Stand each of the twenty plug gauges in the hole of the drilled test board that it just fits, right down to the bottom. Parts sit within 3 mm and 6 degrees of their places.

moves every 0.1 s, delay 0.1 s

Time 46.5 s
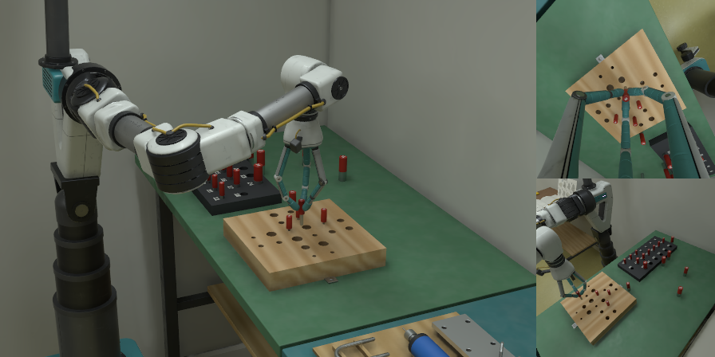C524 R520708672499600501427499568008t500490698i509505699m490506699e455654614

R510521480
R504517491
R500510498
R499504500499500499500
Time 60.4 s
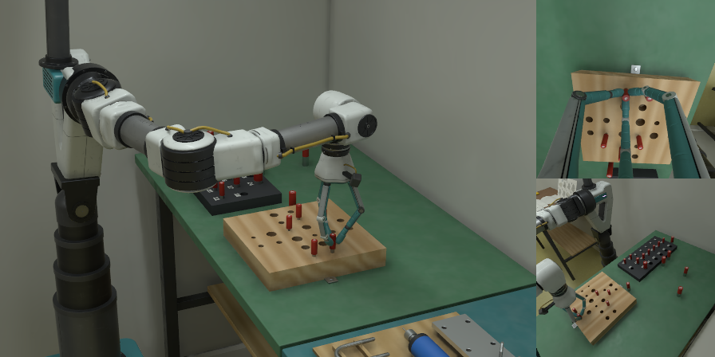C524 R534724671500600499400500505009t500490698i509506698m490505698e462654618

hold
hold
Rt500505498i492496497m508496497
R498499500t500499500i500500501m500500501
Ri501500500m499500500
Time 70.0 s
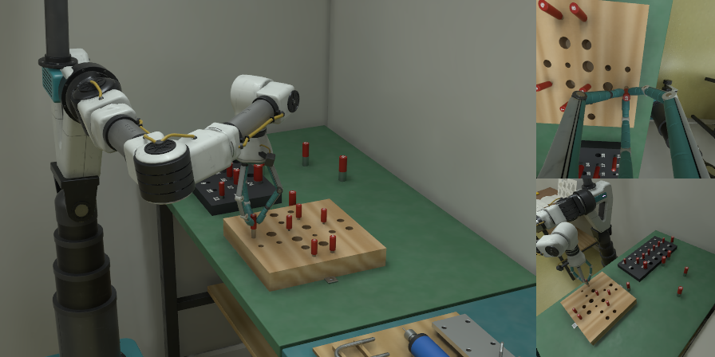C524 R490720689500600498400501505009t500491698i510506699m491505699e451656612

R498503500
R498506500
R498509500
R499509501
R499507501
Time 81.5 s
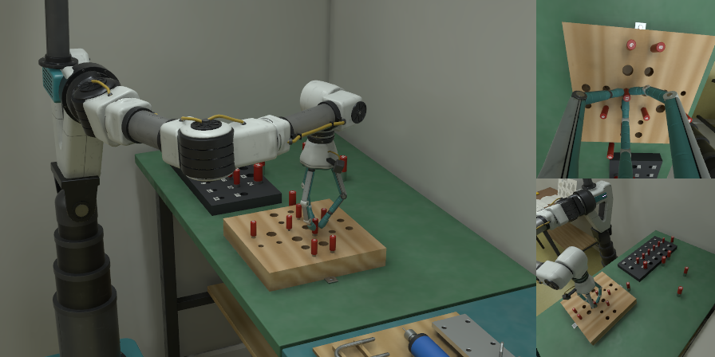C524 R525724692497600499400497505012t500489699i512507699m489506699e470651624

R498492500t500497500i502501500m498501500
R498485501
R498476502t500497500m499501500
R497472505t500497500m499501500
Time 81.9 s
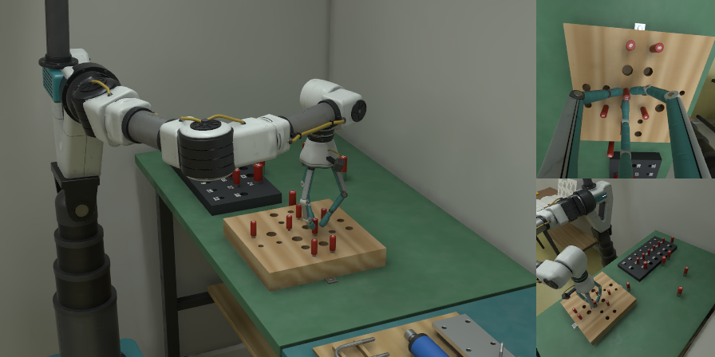C524 R525720692497600499400497505018t500486699i514508699m487507699e470650624

R491471515m499501500
R485475528t500498501
R477482543
R471489554i501500501m499500501e519489519
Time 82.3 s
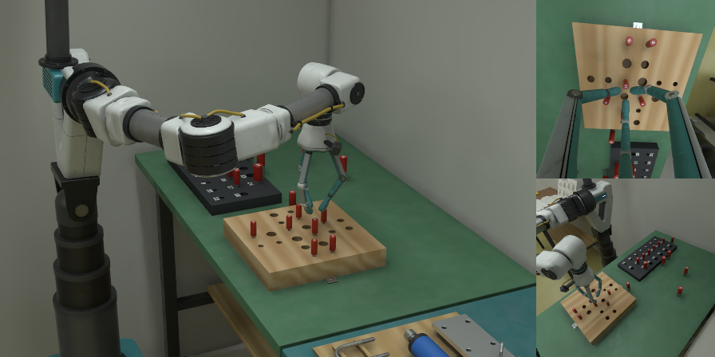C524 R521712699498600499400498505021t500483699i514508699m486508699e472648627

R468495560500500500500e523488524
R467497562e525487528
R467498563e527489532
R466499563e527489534
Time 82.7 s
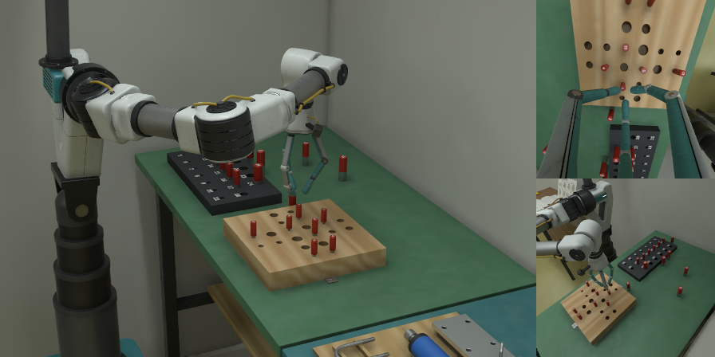C524 R511711719498600499400498505022t500483700i515508700m485508700e481643637

R466499563501500500500e527489538
R466499562e527490543
R466499562e526489547
R466499562e525490551
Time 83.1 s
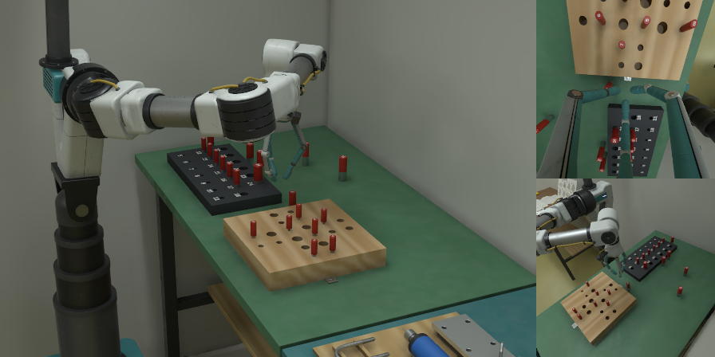C524 R500711739498600499400498505022t500483700i515508700m485508700e491639652

R466499563e523489554
R467499563501500499500
R466499563
R466499562
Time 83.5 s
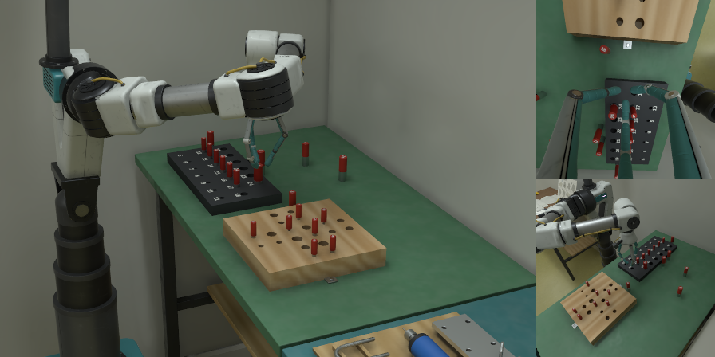C524 R490711758499600499400499505022t500483700i515508700m485508700e498634673

R467499562
R467499562e507492564
R467499562
R466498562
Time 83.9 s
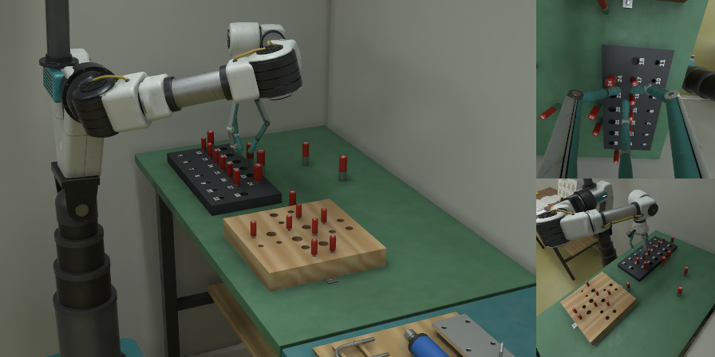C524 R478711781499600499400499505022t500483700i515508700m485508700e501631696

R466499563501500499500
R466499562
R467500562
R467501562
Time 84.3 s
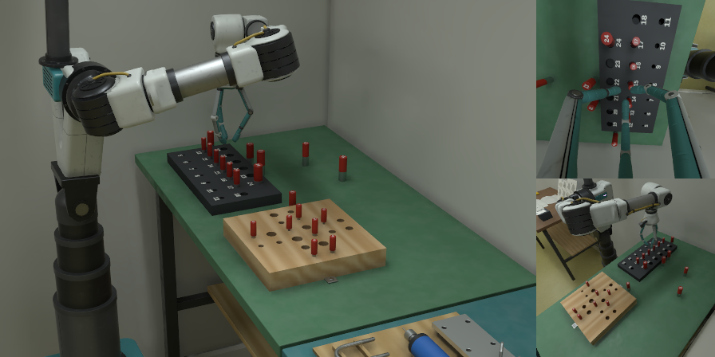C524 R467711801500600499400500505022t500483700i515508700m485508700e498630719

R467504562
R468508560
R471512553
R476515543
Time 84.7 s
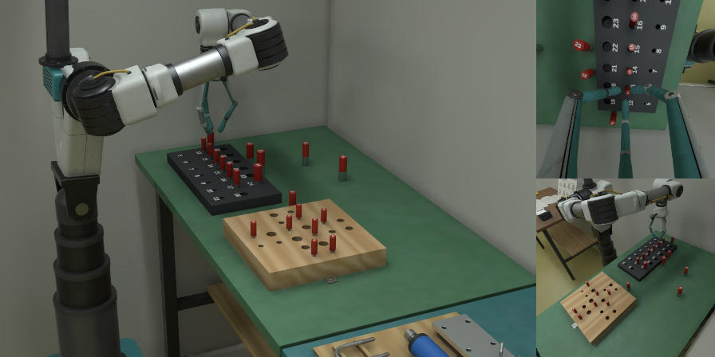C524 R458713819500600499400500505022t500483700i515508700m485508700e491632740

R484515528
R491514515
R496509506
hold
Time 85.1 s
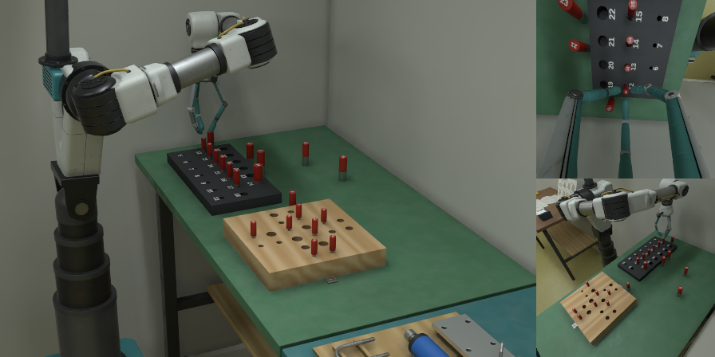C524 R453718828500600500400500505022t500483700i515508700m485508700e488635747

hold
hold
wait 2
R499500500
hold
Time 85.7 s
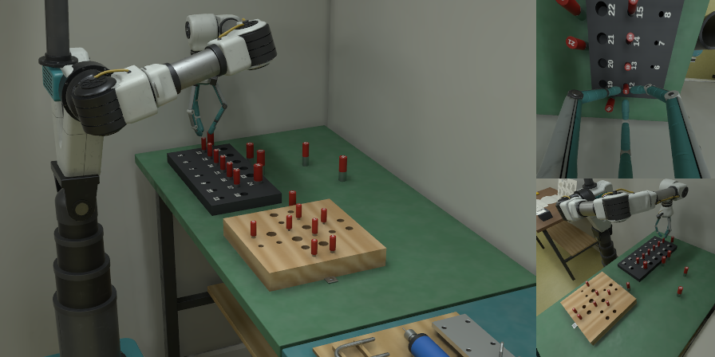C524 R453719828500600500400500505022t500483700i515508700m485508700e488635747

hold
R499504500
R500508500
R500515500
R500519500
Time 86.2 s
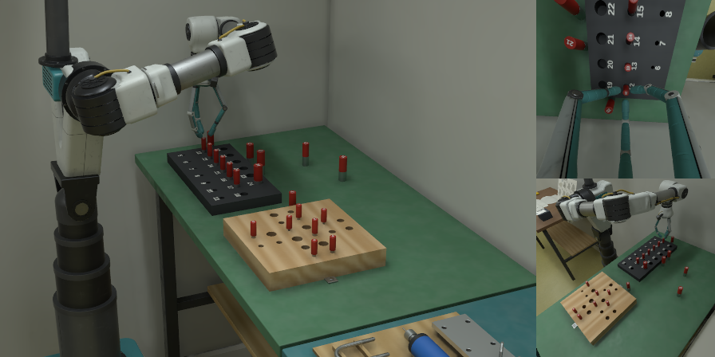C524 R453721828500600500400500505022t500483700i515508700m485508700e488637747

R499519500
R498514500
R498508500
hold
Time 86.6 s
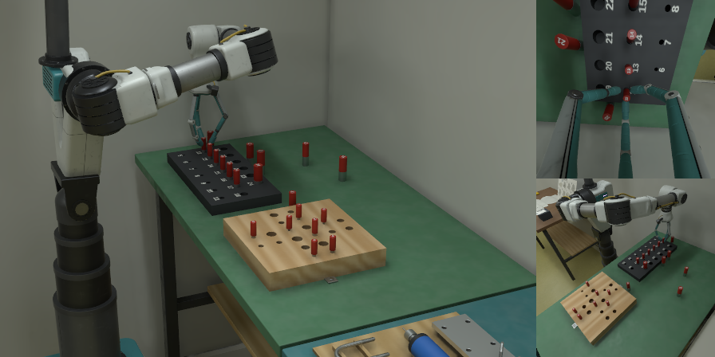C524 R453727828500600500400500505022t500483700i515508700m485508700e489639748

hold
hold
R499500501t500503500i496498500m504498500
Rt500505500i495497500m505497500
Rt500505500i494497500m505497500
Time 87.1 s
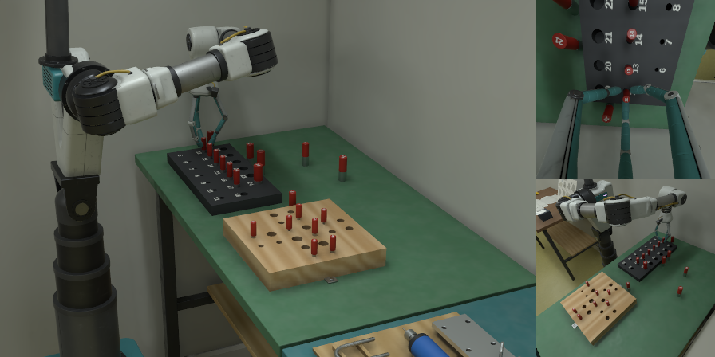C524 R453727828500600500400500505016t500485700i512507700m488507700e489640748

Rt500505500m504498500
Rt500503499i494497498m506497498
R499499500t500507497i489494495m512494495
R499493500t500510495i484491492m516491492
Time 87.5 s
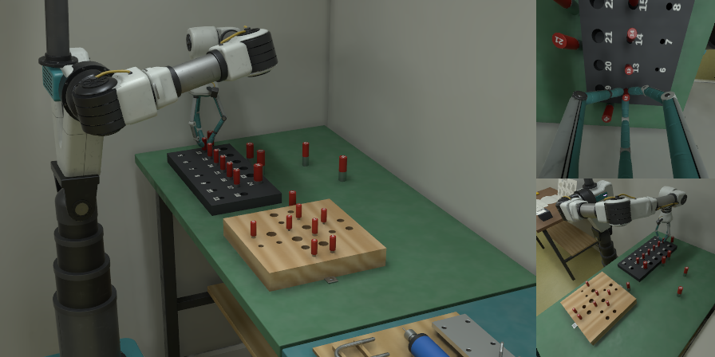C524 R453727828500600500400500505009t500489699i510505700m490505700e489640748

R499485500i484492493m516492493
R499470500t500510496i483492493m517492493
R499458498
R501450490500499499500i483491493
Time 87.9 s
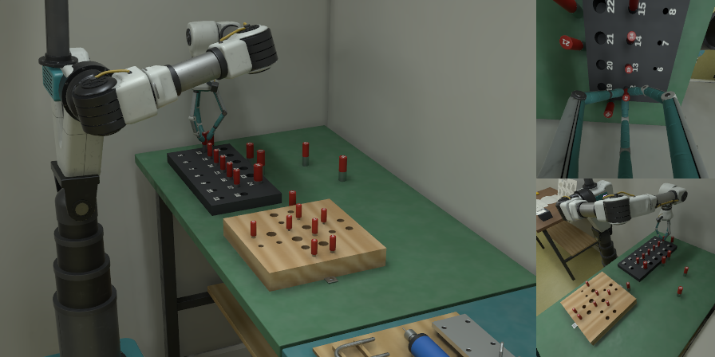C524 R453717828500600500400500505008t500490698i510505699m490504699e489636747

R503449480500498499500e503469478
R507453466500497500500e509472465
R511460454499496500500e514478454
R514469444499496500500
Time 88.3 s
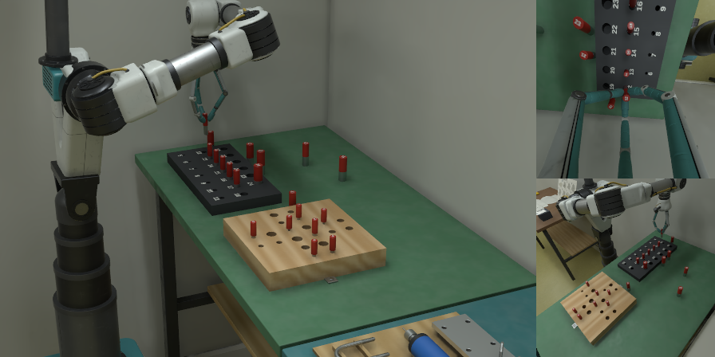C524 R456704819500600501400500502008t500490698i510505699m490504699e491626737

R515477438499495500500
R516486435499495500500
R516492433499494500500
R516497433499494500500
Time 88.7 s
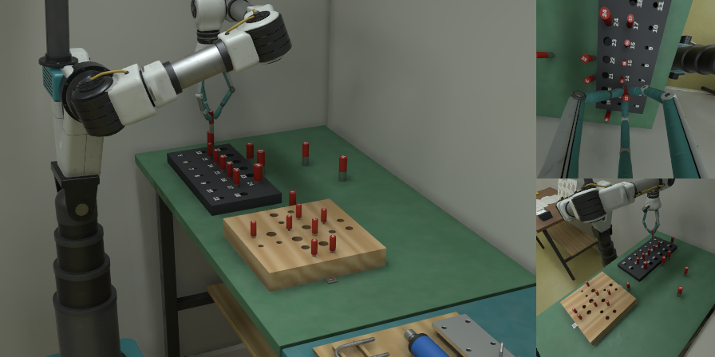C524 R462698795501600501400501495008t500490698i510505699m490504699e497624716

R516499433499493500500
R516500433499493500500i482492492m517493493
R516499433498493500500
R516499433498493500500e495511426
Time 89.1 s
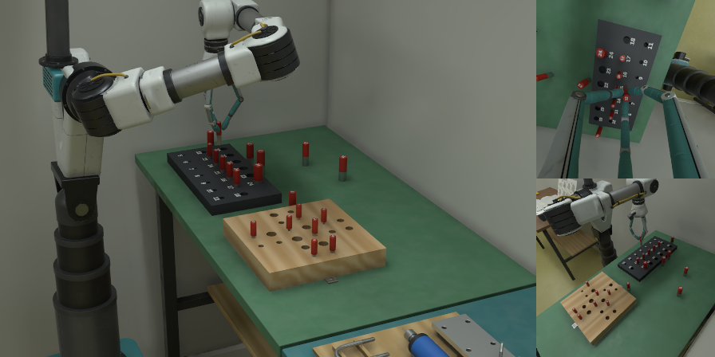C524 R468698775501600501401501488008t500490698i510505699m490504699e500627692

R516499433498493500500e490512424
R516499433499493500500e484514423
R516499433499493500500e479517423
R516499433499493500500
